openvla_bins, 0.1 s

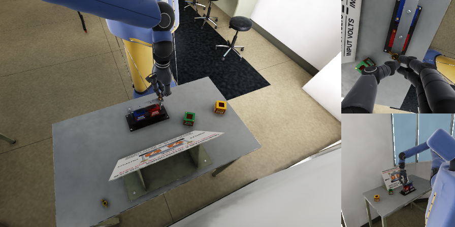R -45 -106 807, -6 54 84, -61 -69 40, 0, tips 0 -5 176, 15 10 178, -15 6 176. Base. Camera 783, 3 -54 -84

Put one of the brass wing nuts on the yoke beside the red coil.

127 129 129 128 128 128 0 128 128 128 128 128 128 128 128 128 128 128 128
